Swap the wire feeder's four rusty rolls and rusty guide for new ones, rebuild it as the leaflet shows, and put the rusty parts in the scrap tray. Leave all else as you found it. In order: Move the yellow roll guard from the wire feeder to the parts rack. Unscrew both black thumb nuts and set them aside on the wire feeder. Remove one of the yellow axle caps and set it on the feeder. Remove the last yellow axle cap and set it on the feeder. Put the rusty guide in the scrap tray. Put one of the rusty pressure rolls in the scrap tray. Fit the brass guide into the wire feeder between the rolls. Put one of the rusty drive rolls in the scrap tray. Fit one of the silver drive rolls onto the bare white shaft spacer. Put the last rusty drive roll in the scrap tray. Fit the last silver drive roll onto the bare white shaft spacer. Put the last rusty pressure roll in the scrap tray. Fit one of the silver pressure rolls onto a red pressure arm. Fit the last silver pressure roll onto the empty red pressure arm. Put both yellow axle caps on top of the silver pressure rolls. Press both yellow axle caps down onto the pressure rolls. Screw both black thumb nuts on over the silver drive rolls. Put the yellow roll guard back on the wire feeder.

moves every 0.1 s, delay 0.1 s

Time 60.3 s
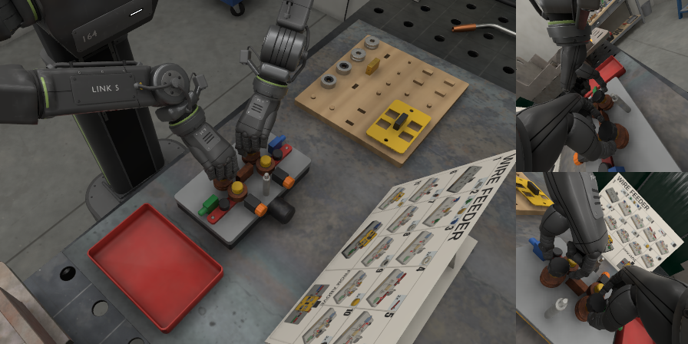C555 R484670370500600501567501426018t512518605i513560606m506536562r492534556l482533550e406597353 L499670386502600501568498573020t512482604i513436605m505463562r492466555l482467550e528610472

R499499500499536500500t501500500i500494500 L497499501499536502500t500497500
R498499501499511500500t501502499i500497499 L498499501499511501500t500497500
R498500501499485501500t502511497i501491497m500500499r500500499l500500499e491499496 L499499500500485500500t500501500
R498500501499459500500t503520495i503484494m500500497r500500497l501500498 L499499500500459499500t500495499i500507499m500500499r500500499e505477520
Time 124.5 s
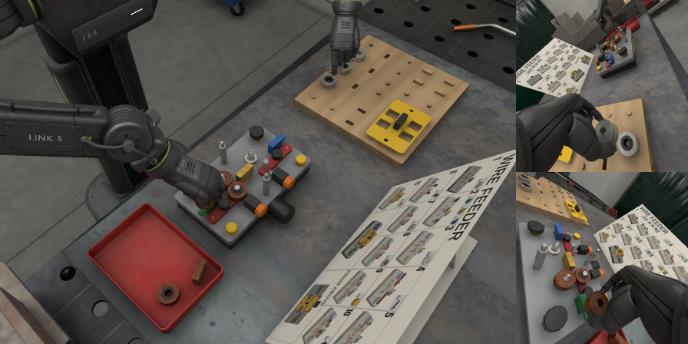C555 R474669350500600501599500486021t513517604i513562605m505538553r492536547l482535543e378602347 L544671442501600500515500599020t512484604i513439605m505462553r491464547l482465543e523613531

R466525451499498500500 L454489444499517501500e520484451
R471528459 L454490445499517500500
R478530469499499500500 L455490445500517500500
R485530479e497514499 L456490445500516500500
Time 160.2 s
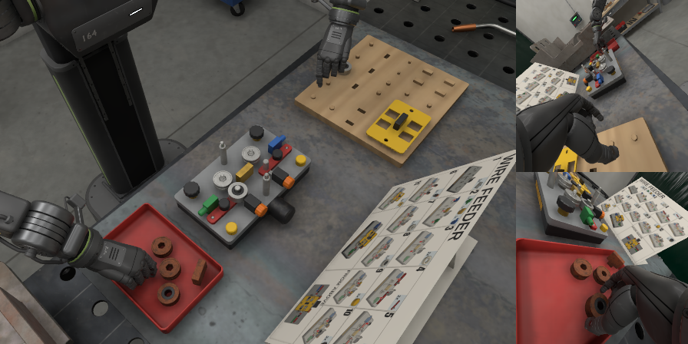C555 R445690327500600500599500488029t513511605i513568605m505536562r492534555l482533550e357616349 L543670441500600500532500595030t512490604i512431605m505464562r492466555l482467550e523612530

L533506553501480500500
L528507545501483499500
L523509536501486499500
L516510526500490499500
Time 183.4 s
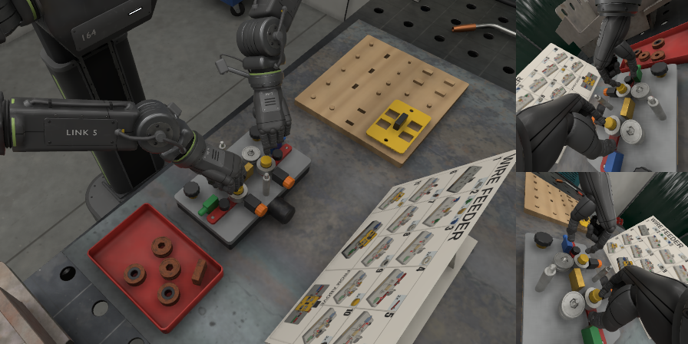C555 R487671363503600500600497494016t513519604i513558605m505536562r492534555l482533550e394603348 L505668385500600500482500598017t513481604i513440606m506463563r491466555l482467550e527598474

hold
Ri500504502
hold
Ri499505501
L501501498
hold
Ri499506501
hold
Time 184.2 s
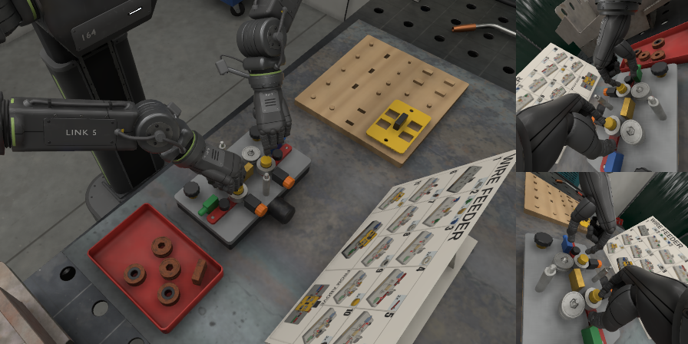C555 R487671363503600500600497494016t513519604i513558605m505536562r492534555l482533550e394603348 L505668385500600500482500598017t513481604i513440606m506463563r491466555l482467550e526599474

Ri500506502
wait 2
R498507500i499507501 L500498502500499500500
R497501500 L500496505500497500500t500503500i500498499
R494494501500497503500 L498494512500494500500t500505500i500496499
R490487501500493503500t500498500i499508500 L496494518500491500500i500496500
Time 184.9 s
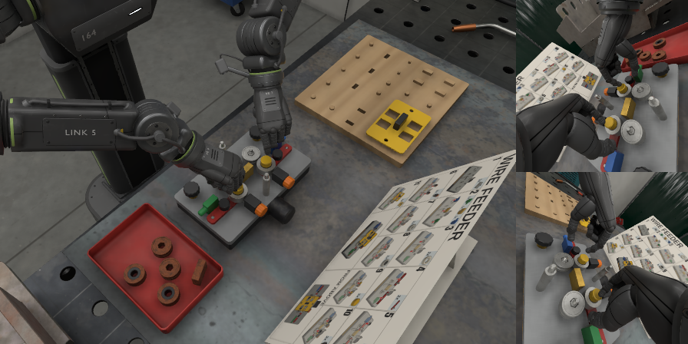C555 R486670363502600500600498494017t513519604i513561606m505537562r492534555l482533550e393602348 L506667386500600500479500598020t513483604i513438605m506463563r491466555l482467550e527598475

R483484503500488502500t500495500i500510500 L493493525500487500500e502493515
R476484504500483502500i500502499 L492492530499485500500e502493517
R471488504500480502500i500498499 L492493531500485500500
R471491504500478502500 L493496528500486500500
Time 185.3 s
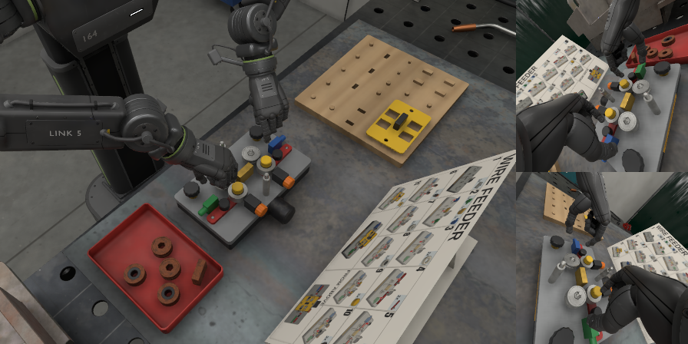C555 R480666363500600500599501510024t512515604i512567605m505537562r492534555l482533550e386601347 L504665394500600499465501594023t513486604i513435605m506463563r491466555l482467550e528596481

R473494503500479502500i500498500 L495500522500488500500
R476497503500481501500 L496503516500491500500
R480499502500485501500 L497505510
R485502502500488501500 L498506506
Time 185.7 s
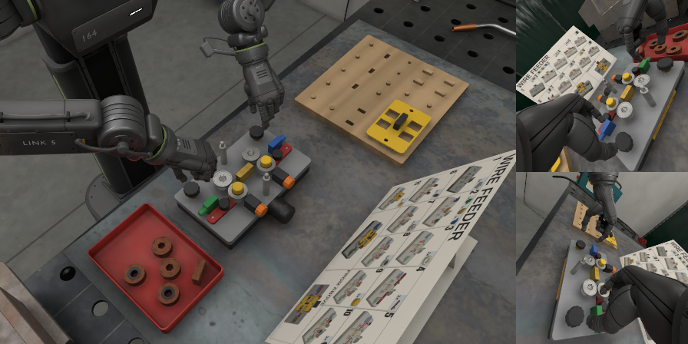C555 R472664364498600499595502532024t512514604i512565605m505537562r492534555l482533550e379603346 L503665400500600499455501589023t513486604i513435605m506463563r491466555l482467550e528597484

R490505501 L499504503501499500500
R495507501
R498506501
hold
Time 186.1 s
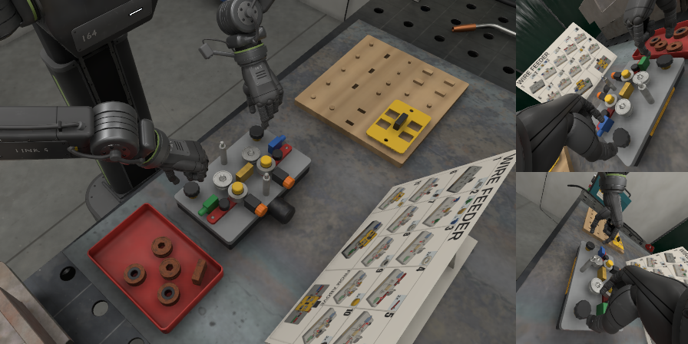C555 R470666364498600499593503538024t512514604i512565605m505537562r492534555l482533550e378605346 L502666401500600500454500589023t513486604i513435605m506463563r491466555l482467550e528597484

R499501501 L499500501
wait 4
R499499502 L499499502
R498499502500499500500
hold
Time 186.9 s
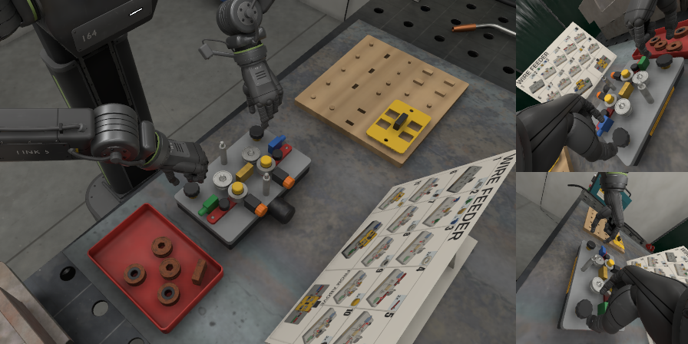C555 R469666364498600499593503538024t512514604i512565605m505537562r492534555l482533550e378605346 L502666401500600500454500589023t513486604i513435605m506463563r491466555l482467550e528597484

hold
R500500501500500500500
hold
hold
R499503501e501500500 L499503501
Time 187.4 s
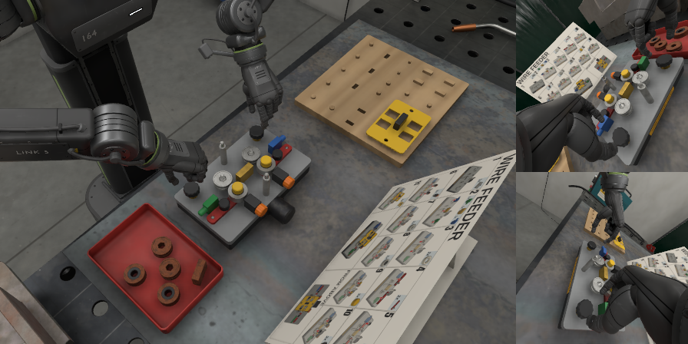C555 R469666364498600499592503538024t512514604i512565605m505537562r492534555l482533550e378606346 L502666401500600500454500589023t513486604i513435605m506463563r491466555l482467550e528597484

R499507501500500499500e501501500 L498507501
R499513501501500498500e500506499 L497514500
R499518501e502508499 L497519500
R499521501501500498500 L497522500
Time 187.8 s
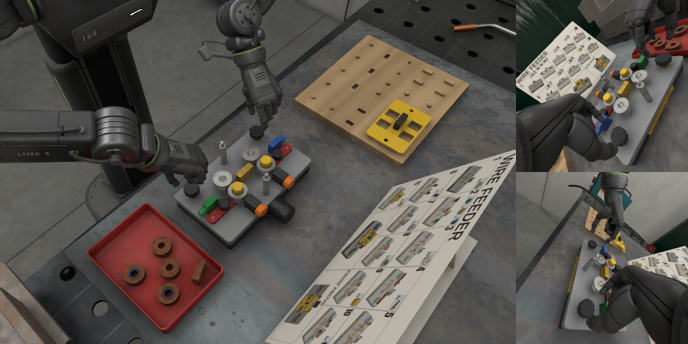C555 R469669365499600500592501538024t512514604i512565605m505537562r492534555l482533550e378607346 L502669401500600500454500589023t513486604i513435605m506463563r491466555l482467550e529599482

R499521501t500502500i500497500 L498521501t500497500i500503500
R499517501t500505500i500495500 L499517501t500494500i500505500
R499512501i500495500 L499512501i500505500
Rt500504500i500494500 Lt500496500i500506500
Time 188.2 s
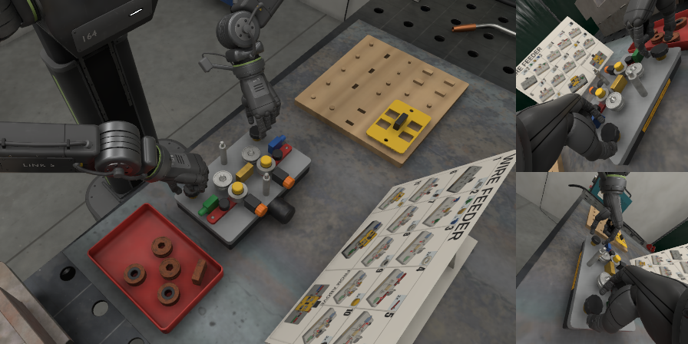C555 R469676364500600500592500538020t513517604i512562605m505536562r492534555l482533550e378609346 L501676401500600500454500589018t513482604i513439606m506463563r491466555l482467550e529603481

Rt500504500i500494500 L499503501t500501500i500502500
Rt500499500i500499500 Lt500493498i501509498m500500499r500500499l501500499
Rt500507499i501492498m500500499r500500499l500500499 Lt501484496i502516495m500500497r500500497l501500498
Rt501515496i502484495m500500497r500500498l501500498 L500500501t502479494i503520493
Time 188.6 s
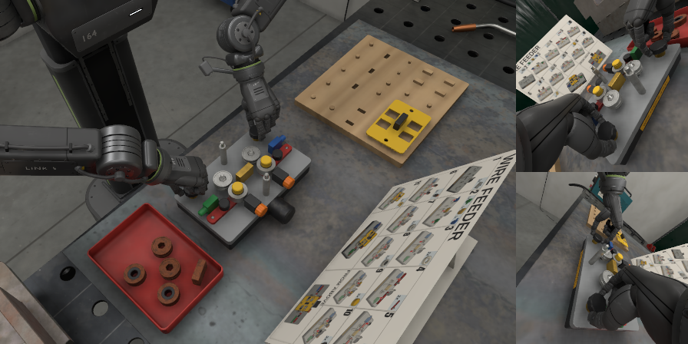C555 R469677364500600500592500538017t513518604i512560606m505536562r492534555l482533550e378610346 L501677401500600500454500589016t513481604i513441605m506463562r491466555l482467550e529604480

Rt502521494i503479493r500500497 Lm500500497l501500498
Ri503481494m500500497l501500498 Lt502479494m500500497r500500498l501500498
Rt502521494i503480494m500500497r500500498l501500498 Lr500500498
R500497501r500500498 L499497501m500500497r500500498l500500498
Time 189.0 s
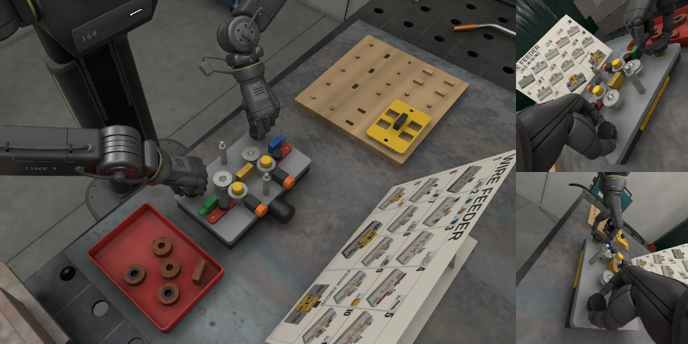C555 R469677364500600500592500538014t513520604i513558605m505537559r492534552l483533548e378610346 L501677401500600500454500589014t513480604i514443605m506463558r491466552l483467547e529604481

R500493502m500500497r500500498l500500498 L499493501
R500484502 L499485501m500500498r500500498l500500498e499489503
R500474502m500500498r500500498l500500498 L500474501m500500498r500500498e497483504
R504467503m500500498r500500498 L499467496e496478502
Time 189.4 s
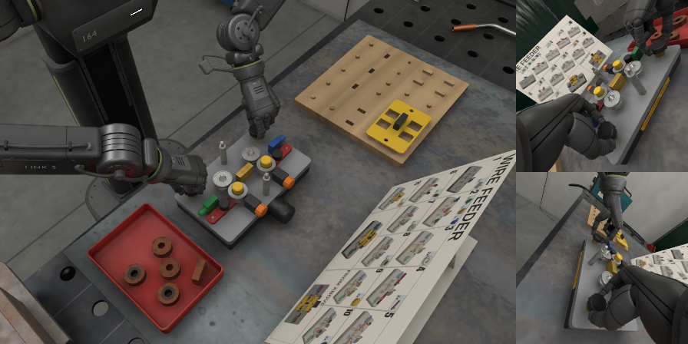C555 R469674365500600500592500538014t513520604i512558605m505537555r492534550l482533546e378608346 L501674401500600500454500589014t512480604i514442605m506463555r492466550l482467545e529601481

R512465506 L497465488e493478493
R523469510500499500500m500501498r500501498l500501499 L495469477500499501500m500499498r500499499l500499499
R532476513 L493476468
R534486514 L493485466
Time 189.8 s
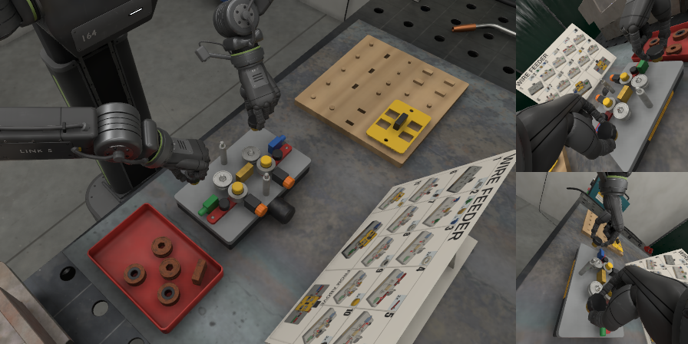C555 R474664366500600500592500538015t513520604i512558605m505537553r492534548l482533544e383604346 L500664396500600500453500588015t512480604i514443605m506462553r492466549l482467544e526595478

R531494513500499500500e534495505 L493494469499499500500
R522501510r500501499l500501499 L495501478t504479493r500499499l500499499
R513505507 L496505488
R505506504 L498505495
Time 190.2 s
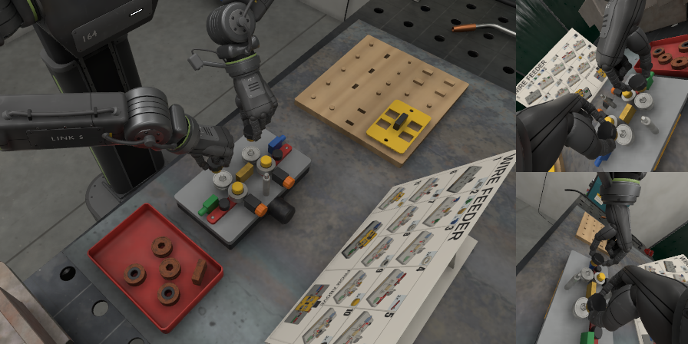C555 R483662370499600500592500540015t513520604i512558605m505538553r492535547l482534543e392603348 L499662387499600500452500588015t513480604i514442605m506462552r492465548l482466543e524595470

hold
L499502501t502480494r500499499
hold
hold
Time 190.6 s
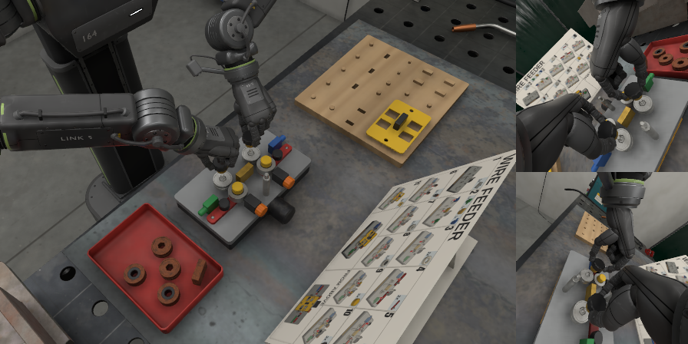C555 R484663370500600500592500540015t513520604i512558605m505538553r492535547l482535543e392603348 L498663386499600500452500588014t514479604i514442605m506462552r492464547l482465543e524595469

hold
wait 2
R499503501 L500503501
R499507501 L501506500
R500510501 L501510500
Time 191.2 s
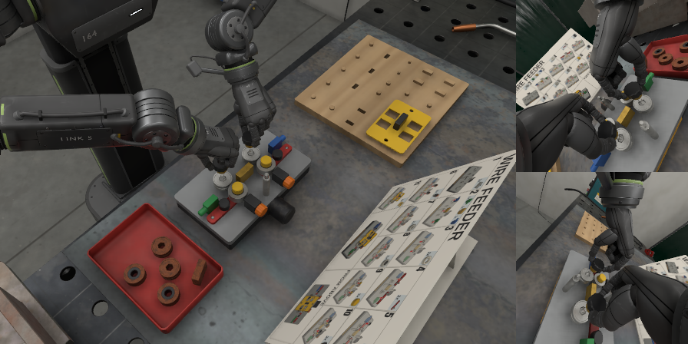C555 R484664370500600500592500540015t513520604i512558605m505538553r492535547l482535543e392604348 L498664386499600499452500588014t514479604i514442605m506462552r492464547l482465543e524596469

R500510501 L501510500
R500510501 L500510501
R499509501 L500509501
R499508501 L499508502e499502496
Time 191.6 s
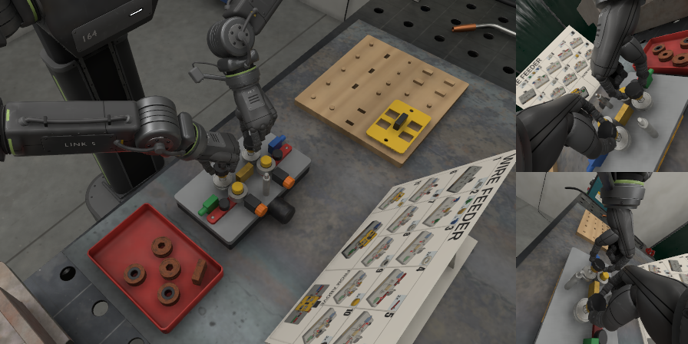C555 R484668370500600500592500540015t513520604i512558605m505538553r492535547l482535543e393605347 L499668386499600499452500588014t514479604i514442605m506462552r492464547l482465543e524598468

R499506501 L499507501e499502496
R499504501
hold
L500500501
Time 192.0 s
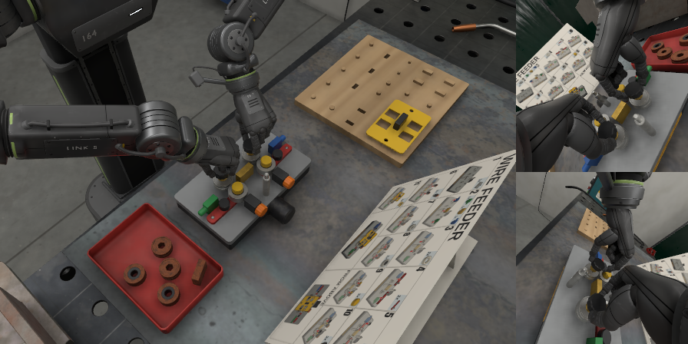C555 R484669370500600500592500540015t513520604i512558605m505538553r492535547l482535543e393606347 L498670386499600499452500588015t514480604i514442605m506462552r492464547l482465543e524598468

R500500501
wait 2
R500500501499508500500 L500500501500508500500
R500500501499517500500 L500500501500517500500t501479494i502519494
R499500501499532500500e502481504 L500500501500532500500
R499500501500544500500 L500500501501545500500
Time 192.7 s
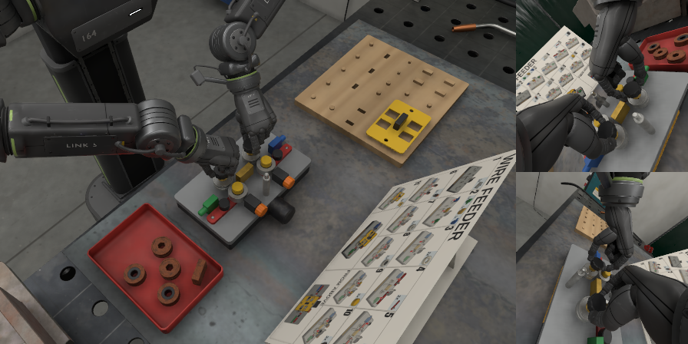C555 R484670370500600499596500530015t513520604i512557605m505538553r492535547l482535543e393603348 L498670386499600500462500592015t514479604i513442605m506462552r492464547l482465543e525599470

R499500501500552500500 L500500501500552500500
R500500501500555499500 L501500501499554500500t500481494
R500500501500556499500 L501500500499555500500
R500500501499557499500e530501508 L501500500499556501500
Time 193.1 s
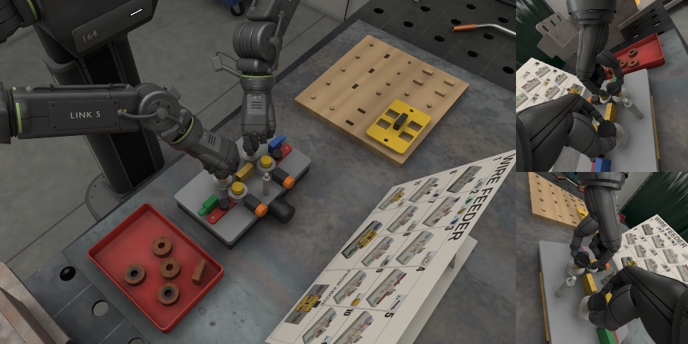C555 R484670370499600500597501475014t512521604i512558605m505538553r492535547l482535543e397600349 L499670386500600502517498599014t515478604i513441605m506462552r492464547l482465543e527600474

R500500501499559499500e541495515 L500500500499559501500
R500500501499559500500e548483523 L500500501499559502500
R500500501499551500500e545475527 L499500501499552502500
R500500501499539500500t502517495i503482495r499501500e538474527 L499500501499540502500t498484495i502518495
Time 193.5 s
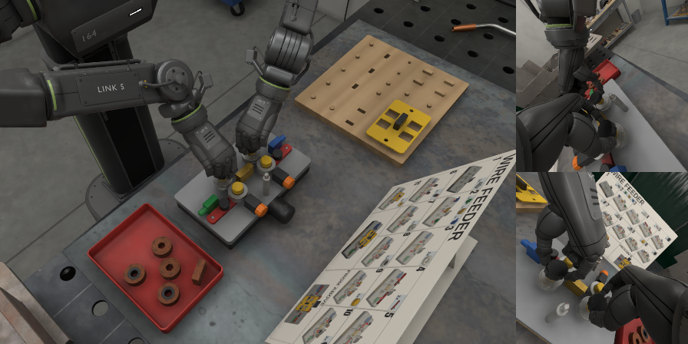C555 R484670370500600501562500422014t511521604i512558605m505538553r492535547l482535543e410596355 L499670386501600501572498569014t515478604i513441605m506462552r492464547l482465543e527612470

R499500501499518501500t501507498i501492498r500501500e522477520 L499500501499519502500t499493499i501508499
R499500500499497501500t501500500i500501500r500499500 L499500501500496501500t501500500i501500500
R499500500500471501500t502499500r500499500e483491494 L499500501501470500500t500501500i500499500
R499500500500450500500t501499500i500502500 L500500501501449499500t500502500i500499500
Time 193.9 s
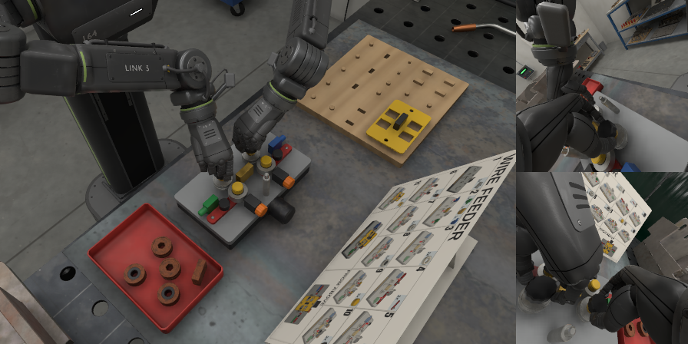C555 R485670370500600500547500412017t510519604i512559605m505538553r492535547l482535543e413590358 L499670386499600500584500554016t515479604i513439606m506462552r492464547l482465543e527614469

R499499500500440500500t501498500i500502500 L499500501500440499500t501502500i500499500e501455519
R498499500500440500500t500497500i500504500e460507481 L498498501499440500500t500504500i500498500
R498499501500443500500t500496500i500504500m500499504r500499503l500499503e465513483 L497498501499445501500t500503500i500498500e492459501
R498499500501446500500t500498500m500500505 L497498502499448501500t500504500m500500502r500501501l500500501e496484498
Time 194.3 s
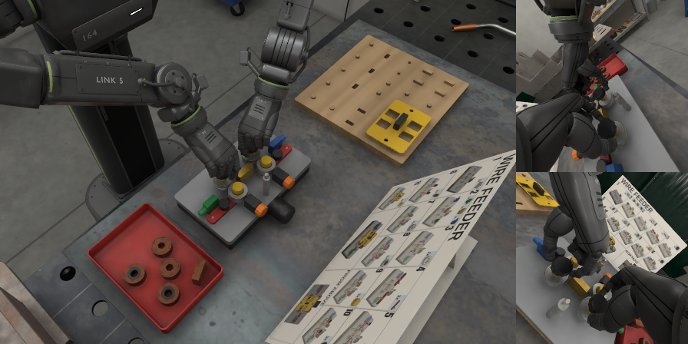C555 R485670370499600500590501456021t512516604i512562605m505538553r492535547l482535543e401591353 L499670386501600502535498594020t515482604i513437606m506462552r492464547l482465543e527599474

R499499500501447499500t501499500m500500506r500499506l500499505e481510491 L498499501499448501500t499503500i500500499m500501505l501502502
R501498500501448498500m500500505e486525489 L500498500498447500500t498502500r500502505l500501504
R502498500501446498500m500500504l501499503e486553484 L500498499498445499500i499500500m500500505r500501504l500501503
R501498499501443498500t500501500i500499500m500500503r500500503l501499502 L499498499498443499500t498500500m500500506r500501507l500500506
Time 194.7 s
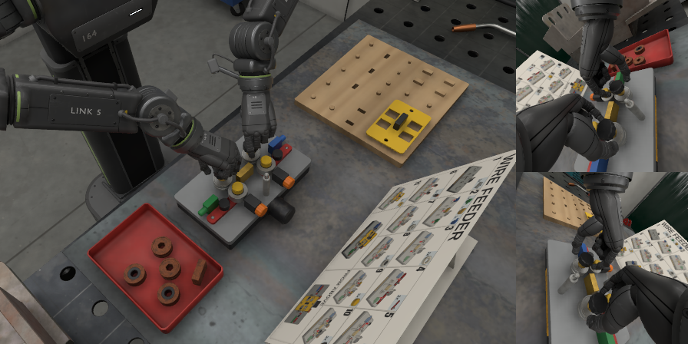C555 R484670370498600499599502513024t513514604i512564605m505537560r492533553l482533548e395598349 L499670386499600501478498598023t514485604i513436605m506463557r492466550l482467545e526599471

R498499499502438499500t500505500i501495500m500500502 L499498499499438499500t499495500i500504500e480492457
R498499500502433499500l500500501 L498499500500433499500i500505500e465474445
R499498502502437499500t500505500i500495500 L499499501500437498500i500505500e457464444
R499498503502448499500t500504500i500499500 L500498501500449498500t500501500i500504500e456464452
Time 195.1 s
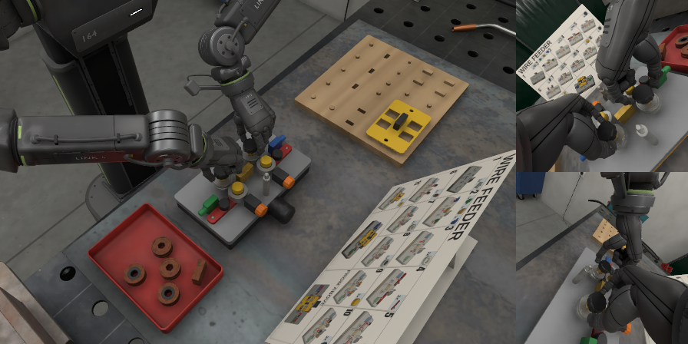C555 R484670369499600498568502573018t513518604i513562606m505537562r492533555l482532550e399614348 L498670386498600499421499561018t512482604i513439605m506463562r492466556l482467550e517593457

R499498503502471499500t500503500 L500497501500471498500t501500500i500501500e469474471
R499499502501496499500t500501500i500497500 L500498501501496499500t501492498i501507498m500500499r500500499l500500499
R500500502500524500500t500508498i501488497m500500499r500501499l500500499 L500499502501523500500t502483496i502514496m500500497r500500497l500500498
R500500501499548500500t501516496i503481495m500500497r500500497l501500498 L500499502501547500500t502478494i503519494l501500498
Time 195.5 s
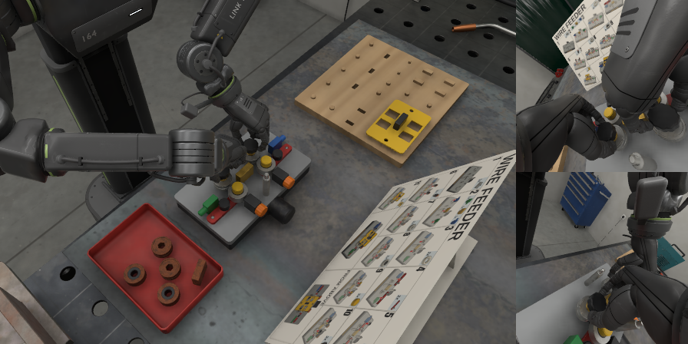C555 R484670370500600500543500590016t513520605i512561606m505537562r492533556l482533550e402616349 L498670385500600499407500536016t512481604i513442605m506463562r492466555l482467550e511587451

R500500501499561500500t502520494i503478493 L500499502500560500500m500500497l501500498
R500499501500564500500m500500497l501500498 L500499502500564500500m500500497r500500498l501500498
R499499501500562499500t503520494m500500497r500500498l501500498 L500499502500562500500i502518494r500500498e526513542
R499499502501559499500r500500498 L500499502500560500500i502519494m500500497r500500498l500500498e523517538
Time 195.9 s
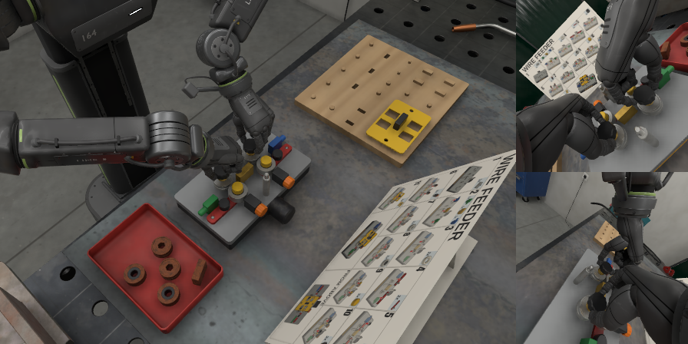C555 R484670370498600499589502546014t513521604i513558605m505537559r492533553l483533548e393607347 L498670386499600501445499584014t513480604i513443605m506463558r492466552l483467547e519588464

R499499502500558498500m500500497r500500498l500500498 L500500502500559501500r500500498l500500498
R500499502501556498500 L501499501499557501500e514517522
R500499501500554498500m500500498r500500498l500500498 L501499500498554501500t499482495m500500498r500500498l500500498e516534517
R500499501500552498500t502520494m500500498r500500498 L501499500498551501500e519555515
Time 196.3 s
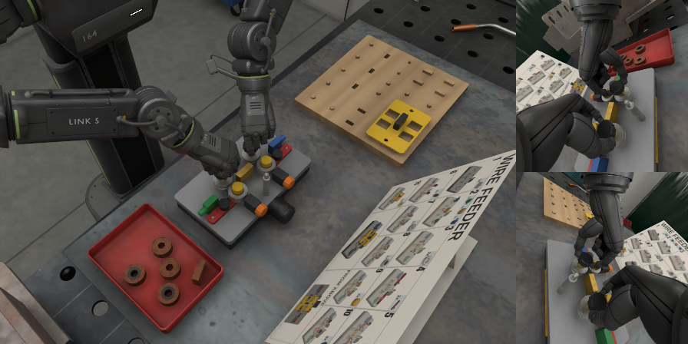C555 R484670370499600500599501484014t513521604i512558605m505537555r492533551l483533546e395601349 L498670386500600502507498600014t514478604i512441605m506463555r492467550l482467545e524593472

R501499501499555499500 L501499501498554501500
R501499501500562500500e545495517 L501499501499562501500t499481494m500499498r499499499l500499499
R500499501499561500500m500501499r500501499l500501499e550480525 L501499501499562502500
R500499501499552500500e548471530 L500499501499553503500
